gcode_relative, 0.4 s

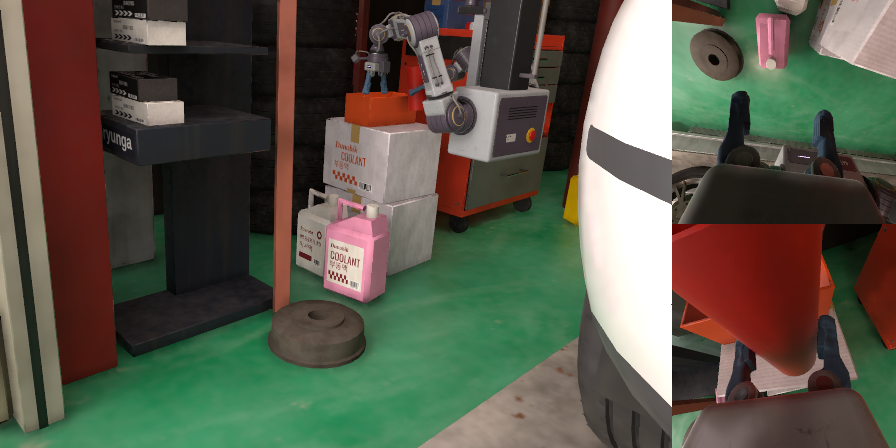R 436 -113 695, 87 -1 -49, -1 -100 0, 69. L 346 218 719, 0 0 -100, 0 -100 0, 72. Base. Camera -1062 1650 923, 70 -64 -32, -66 -75 6

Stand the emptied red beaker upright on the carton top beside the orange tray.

T1 G91 G1 X0.0 Y0.0 Z-41.8 A0.0 B0.0 C0.0 S59.4
